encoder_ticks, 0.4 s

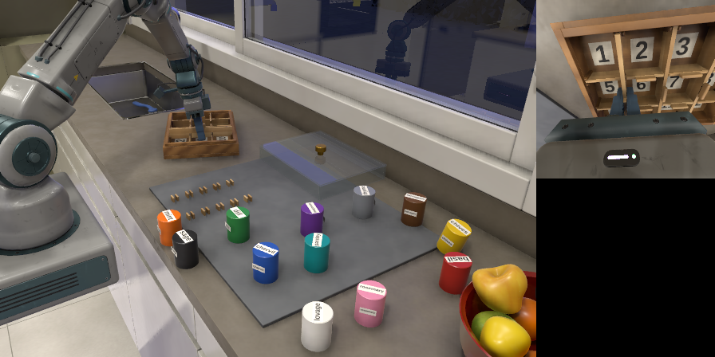R joints -24 47 17 87 -29 46 -98, 564 320 40, 14 -7 -99, 45 89 0, 5. Torso joints 613. Base. Camera 12 -847 563, 50 74 -46, 83 -56 0
1777,2588,2246,3042,1716,2572,935,5,613,0,0,2048

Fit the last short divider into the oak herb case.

1772,2600,2239,3044,1709,2558,944,0,613,0,0,2048
